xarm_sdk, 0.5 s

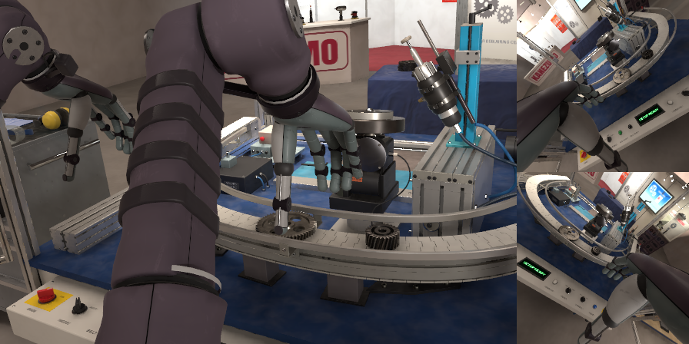R 499 -226 416, 0 0 -100, 100 0 0, 114, tips 15 -24 137, 21 109 141, 4 109 141, -13 110 136, -28 111 118. L 515 134 432, 0 0 -100, -100 0 0, 114, tips 15 24 137, 21 -109 141, 4 -109 140, -13 -110 136, -28 -111 118. Camera -10 -476 670, 80 49 -35, 49 -87 -9
right.set_servo_cartesian([499.5, -226.2, 415.9, -179.9, 0.0, 90.0])
right.set_gripper_position(850)
right.move_thumb(15.0, -24.3, 137.4)
right.move_index(21.1, 109.2, 140.6)
right.move_middle(3.9, 109.5, 140.5)
right.move_ring(-12.6, 110.0, 135.9)
right.move_little(-28.1, 111.1, 118.2)
left.set_servo_cartesian([514.7, 134.4, 431.6, 179.9, 0.0, -90.0])
left.set_gripper_position(850)
left.move_thumb(15.0, 24.4, 137.4)
left.move_index(21.0, -109.2, 140.6)
left.move_middle(4.0, -109.3, 140.5)
left.move_ring(-12.5, -110.0, 135.9)
left.move_little(-28.1, -111.1, 118.1)

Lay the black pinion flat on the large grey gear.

right.set_servo_cartesian([498.8, -226.6, 469.6, -179.9, 0.0, 90.0])
left.set_servo_cartesian([514.0, 134.3, 485.3, 179.9, 0.0, -90.0])
